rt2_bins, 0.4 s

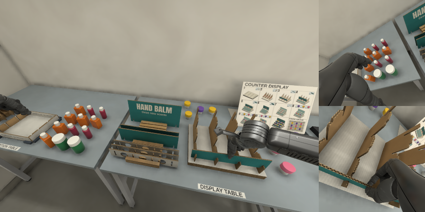R 361 -351 956, -26 2 -97, 89 -39 -24, 0, tips 16 38 124, 17 53 125, 6 45 63, -10 43 56, -22 41 51. L 357 429 1215, 1 0 -100, -100 0 -1, 96, tips 15 12 123, 21 -106 124, 4 -106 125, -13 -107 122, -28 -104 102. Base. Head -3 39. Camera 76 -5 1490, 78 -5 -62, -6 -100 0

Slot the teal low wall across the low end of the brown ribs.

0 128 128 120 131 138 128 255 128 128 128 128 128 128 128 128 128 128 128 128 128 128 128 128 128 128 128 128 128 0 128 128 128 128 128 128 128 128 128 128 128 128 128 128 128 128 128 128 128 128
